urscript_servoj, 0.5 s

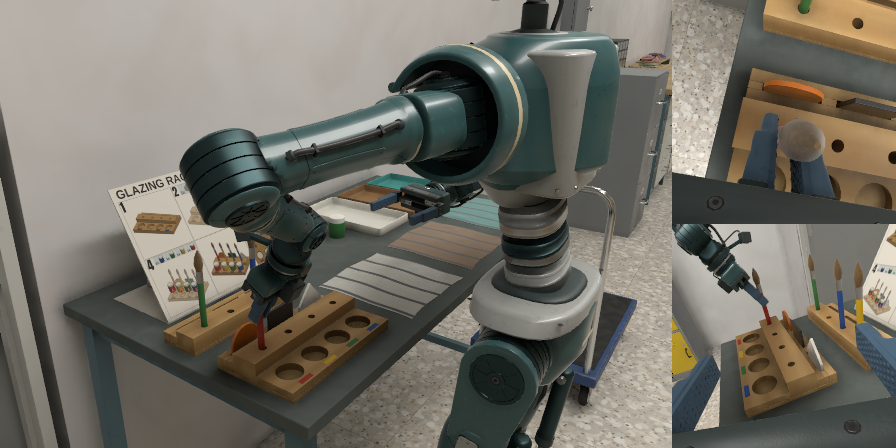R joints 1 62 -42 116 155 -33 63, 329 -112 196, 25 96 -9, 97 -25 0, 110. L joints 79 74 -123 133 21 -56 -92, 359 284 118, 50 0 -87, 2 -100 1, 12. Torso joints 504. Base. Camera -287 925 614, 56 -75 -35, -80 -60 -1
servoj([0.0150, 1.0900, -0.7260, 2.0182, 2.7098, -0.5842, 1.1051]) # right
rq_move(0) # right
servoj([1.3848, 1.2838, -2.1522, 2.3258, 0.3636, -0.9821, -1.5993]) # left
rq_move(228) # left
set_torso([0.504])
set_base([0.000, 0.000, 0.0000])

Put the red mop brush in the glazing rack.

servoj([0.0175, 1.0891, -0.7278, 2.0175, 2.7084, -0.5836, 1.1073]) # right
servoj([1.3631, 1.2674, -2.1538, 2.3039, 0.3408, -0.9715, -1.5807]) # left
rq_move(255) # left
set_base([0.000, 0.000, 0.0001])
